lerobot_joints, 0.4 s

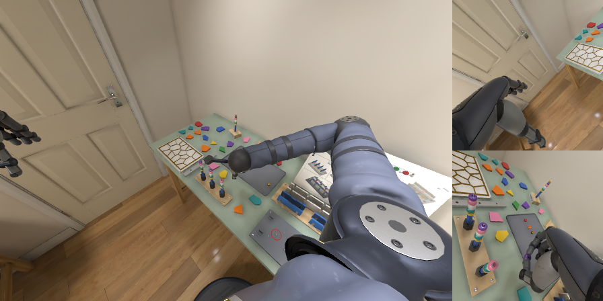R joints 78 62 -101 129 36 -89 110, 454 -285 142, 0 0 -100, 80 -60 0, 3, tips 18 33 106, 18 58 108, 6 45 65, -10 42 58, -21 41 53. L joints 76 37 -35 106 55 -115 42, 549 216 439, 0 0 -100, -100 0 0, 96, tips 15 12 123, 21 -106 124, 4 -106 125, -13 -107 122, -28 -104 102. Torso joints 753. Base. Head -31 44. Camera 121 -43 669, 62 -37 -69, -51 -86 0
{"right_j1.pos": 78.0, "right_j2.pos": 62.2, "right_j3.pos": -101.2, "right_j4.pos": 128.7, "right_j5.pos": 36.3, "right_j6.pos": -88.7, "right_j7.pos": 110.2, "right_grip.pos": 3, "right_thumb_x.pos": 17.9, "right_thumb_y.pos": 33.3, "right_thumb_z.pos": 106.1, "right_index_x.pos": 18.2, "right_index_y.pos": 58.5, "right_index_z.pos": 108.0, "right_middle_x.pos": 6.2, "right_middle_y.pos": 44.6, "right_middle_z.pos": 65.2, "right_ring_x.pos": -9.8, "right_ring_y.pos": 41.5, "right_ring_z.pos": 58.2, "right_little_x.pos": -21.3, "right_little_y.pos": 40.8, "right_little_z.pos": 52.9, "left_j1.pos": 76.4, "left_j2.pos": 36.5, "left_j3.pos": -35.2, "left_j4.pos": 106.4, "left_j5.pos": 54.7, "left_j6.pos": -114.8, "left_j7.pos": 42.4, "left_grip.pos": 100, "left_thumb_x.pos": 15.1, "left_thumb_y.pos": 12.0, "left_thumb_z.pos": 123.1, "left_index_x.pos": 21.1, "left_index_y.pos": -105.7, "left_index_z.pos": 124.2, "left_middle_x.pos": 4.0, "left_middle_y.pos": -106.2, "left_middle_z.pos": 125.3, "left_ring_x.pos": -12.6, "left_ring_y.pos": -106.9, "left_ring_z.pos": 121.5, "left_little_x.pos": -28.1, "left_little_y.pos": -104.4, "left_little_z.pos": 102.2, "t1.pos": 752.7, "forward.pos": 0.0, "left.pos": 0.0, "turn_left.pos": 0.0, "pan.pos": -30.8, "tilt.pos": 43.5}

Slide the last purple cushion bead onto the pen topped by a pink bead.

{"right_j1.pos": 80.9, "right_j2.pos": 48.7, "right_j3.pos": -96.9, "right_j4.pos": 127.8, "right_j5.pos": 46.9, "right_j6.pos": -104.5, "right_j7.pos": 123.4, "right_grip.pos": 1, "right_thumb_x.pos": 18.4, "right_thumb_y.pos": 35.6, "right_thumb_z.pos": 105.0, "right_index_x.pos": 19.5, "right_index_y.pos": 54.8, "right_index_z.pos": 106.6, "right_middle_x.pos": 6.2, "right_middle_y.pos": 44.6, "right_middle_z.pos": 65.2, "right_ring_x.pos": -9.9, "right_ring_y.pos": 41.7, "right_ring_z.pos": 57.8, "right_little_x.pos": -20.9, "right_little_y.pos": 40.8, "right_little_z.pos": 52.9, "left_j1.pos": 76.6, "left_j2.pos": 36.4, "left_j3.pos": -35.2, "left_j4.pos": 106.3, "left_j5.pos": 54.8, "left_j6.pos": -115.0, "left_j7.pos": 42.4, "left_grip.pos": 100, "left_thumb_x.pos": 15.1, "left_thumb_y.pos": 12.0, "left_thumb_z.pos": 123.1, "left_index_x.pos": 21.1, "left_index_y.pos": -105.7, "left_index_z.pos": 124.2, "left_middle_x.pos": 4.0, "left_middle_y.pos": -106.2, "left_middle_z.pos": 125.3, "left_ring_x.pos": -12.6, "left_ring_y.pos": -106.9, "left_ring_z.pos": 121.5, "left_little_x.pos": -28.1, "left_little_y.pos": -104.4, "left_little_z.pos": 102.2, "t1.pos": 751.8, "forward.pos": 0.0, "left.pos": 0.0, "turn_left.pos": 0.0, "pan.pos": -30.7, "tilt.pos": 43.6}
